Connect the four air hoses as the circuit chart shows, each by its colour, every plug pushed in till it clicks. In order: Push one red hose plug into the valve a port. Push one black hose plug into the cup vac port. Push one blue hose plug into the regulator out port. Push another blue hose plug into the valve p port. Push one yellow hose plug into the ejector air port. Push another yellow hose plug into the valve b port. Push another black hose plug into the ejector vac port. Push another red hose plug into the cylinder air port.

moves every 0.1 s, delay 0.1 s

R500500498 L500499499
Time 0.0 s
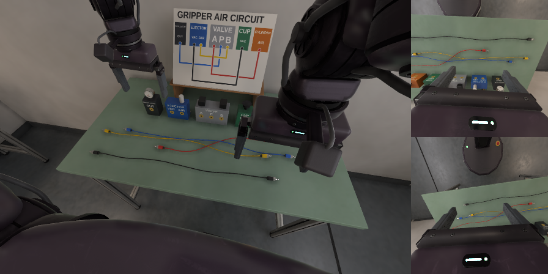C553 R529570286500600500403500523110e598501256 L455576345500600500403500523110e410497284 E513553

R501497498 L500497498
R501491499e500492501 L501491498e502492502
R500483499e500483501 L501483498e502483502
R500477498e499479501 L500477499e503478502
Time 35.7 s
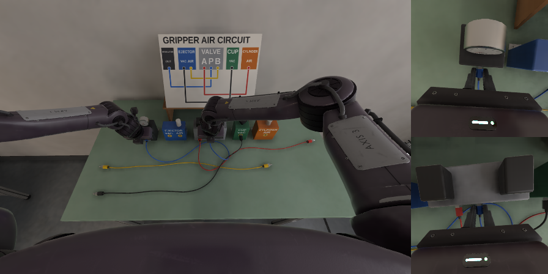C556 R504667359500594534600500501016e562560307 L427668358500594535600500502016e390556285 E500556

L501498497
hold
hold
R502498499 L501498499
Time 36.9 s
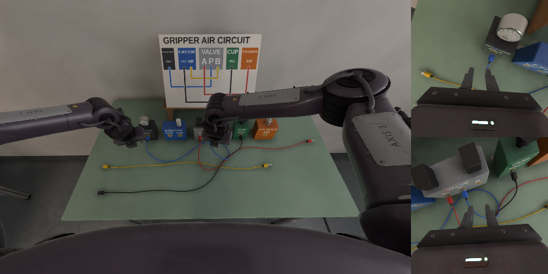C556 R514655346510594533596500471027e571556308 L421656346488594533594500535027e383552278 E500556

R537507486499526500500 L474504485499474500500e499501499
R536507486500526500500e510502497 L473504485499474500500
R536505485500526500500e506495498 L474504485500473500500
R536504484500526500500e507492498 L475505484500473500500
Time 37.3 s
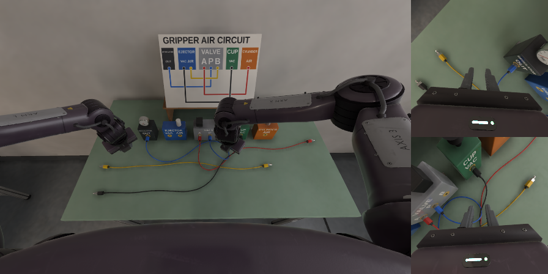C556 R530658340522594526576500435027e577558306 L409658339476594525572500569027e381553276 E500556

R537505484500526500500e510493497 L474504485500473501500
R537505484500526500500e514499495 L474504484500473501500
R538505483500526500500e517502493 L474505483500474500500
R538505483499524500500e514496494 L474505483500476500500
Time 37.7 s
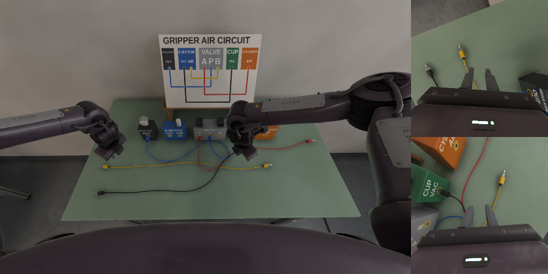C556 R546661333530594516545501411027e583555304 L397661333468594513538500593027e380555274 E500556

R535505485499520500500e514494494 L475504484500479500500
R528503488500515500500 L479503487500483500500
R520503491500510500500 L485501492500489500500
R513502494500505499500 L492501494500494500500
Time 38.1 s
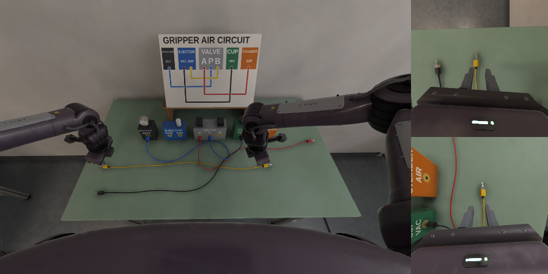C556 R560662328533594506518500402027e591553301 L386663327466594503509500600027e378556271 E500556

R506500497500502500500
hold
R500500500500500500500 L501499499500500501500
hold
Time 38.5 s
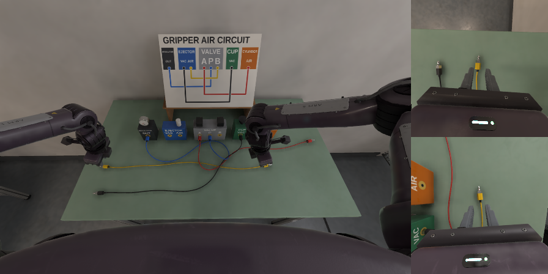C556 R562663327534594505515500401027e593554299 L385663326466594502505500600027e378556271 E500556

R501499499
R502500499 L501500499
R504503499 L500503498
R507508499500499500500 L500507498
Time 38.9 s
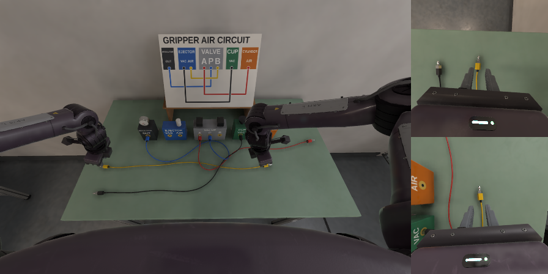C556 R562663327534594505515500401027e593554300 L385663326466594502505500600027e378556271 E500556

R512513499500498500500 L499514498
R514517499500497500500 L498517498
R512517499 L498516497
R510515500 L497514498
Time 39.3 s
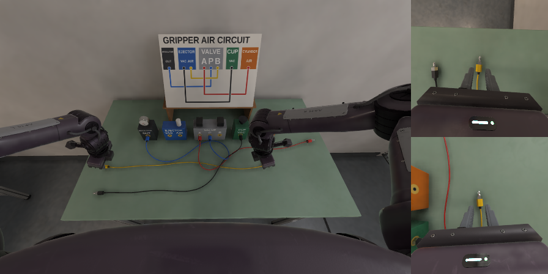C556 R567670327534594506518500402027e594556298 L384670325465594502505500600027e379559272 E500556

R507513500 L496513499
R506512500 L497511499
R504510500501499500500 L498508498
R503507499 L498505499
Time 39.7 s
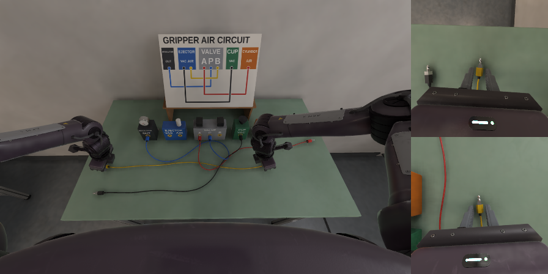C556 R570675328534594506518500402027e595560298 L382676325465594502505500600027e380561273 E500556

hold
hold
R501499499500500500474 L501499499500500500474
hold
hold
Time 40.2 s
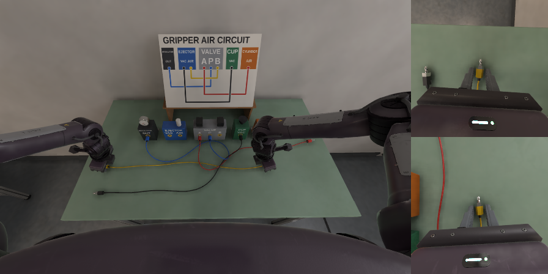C556 R570677328534594507519500402027e595561298 L382677325466594502505500600026e380562274 E500556

hold
hold
hold
hold
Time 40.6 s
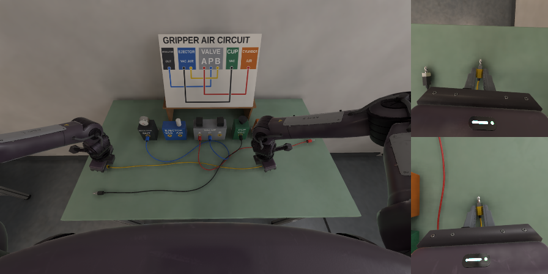C556 R570677328534594507519500402016e595561298 L382677325466594502505500600016e380562274 E500556

hold
hold
hold
L501498500
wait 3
R499495499 L502494499
R498490499 L504488499
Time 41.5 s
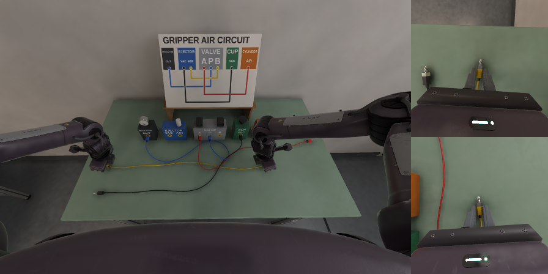C556 R570677328534594507519500402016e595561298 L382677325466594502505500600016e380562274 E500556

R493483499500498500500 L511480499500503500500
R487478500500495500500 L521475501500506500500e500488503
R478477503500488500500 L535474503500512500500
R470479506500482500500 L547475506500519500500
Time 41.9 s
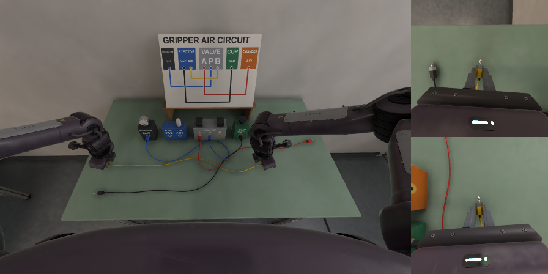C556 R567670328534594508523500403016e595557298 L387669326466594504510500600016e379558273 E500556

R467483507500479500500 L552481507500523500500
R467487507500477500500 L553489507500525500500
R467491507500477500500 L553495508500525500500
R467495506500477501500 L552498508500525500500e520501523
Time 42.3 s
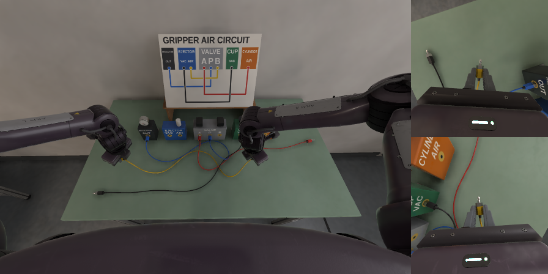C556 R552662331530594518552500414016e589553302 L408661329469594515542500591016e382556278 E500556

R467497506500477501500 L551499506500525500500e520498523
R468498507500477500500 L550499506500525500500e520500521
R467499506500477500500 L550500506500525499500
R467500506501478501500 L550500506500525499500
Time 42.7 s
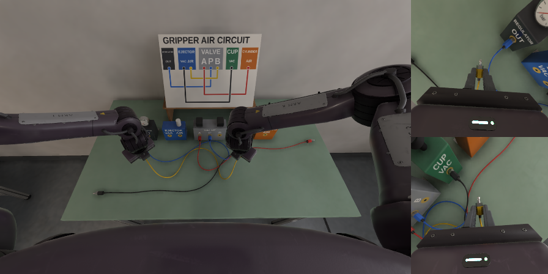C556 R537661334522594527578500438016e581552305 L431661333476594525574500568016e390556287 E500556

R469500507501478501500 L551499506500525500500
R471501509500477500500 L553500507500524500500
R476505513500478500500 L549502511500524499500e526501517
R482508517500479500500 L541505515500523499500e523500514
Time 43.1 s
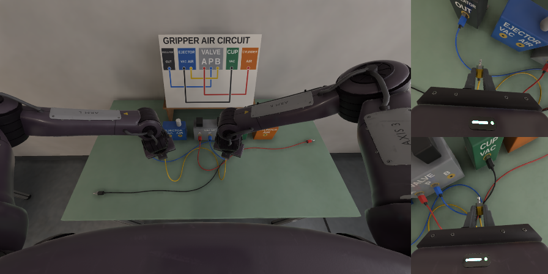C556 R523662338511594533595500469016e575551307 L454662336488594532594500535016e401558295 E500556

R488509520500482501500 L527509521501519500500
R493509519500486501500 L515512524501515500500
R498507514501491500500e500509499 L506510519500510499500
R499504509501495500500e504511499 L501506511500505499500
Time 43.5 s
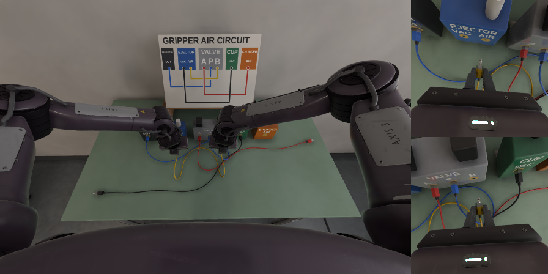C556 R517666346501594534600500496016e571552307 L466666345498594534600500506016e409559300 E500556

R500501504 L499502504
R500500499500499500500 L500500500
L500499499
R501499499
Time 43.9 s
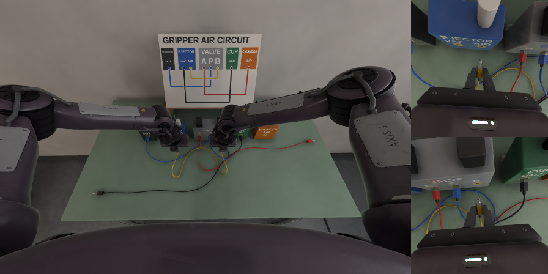C556 R516667349500594535600500501016e573555307 L467667348500594534600499501016e409560300 E500556

hold
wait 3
R500499500
hold
hold
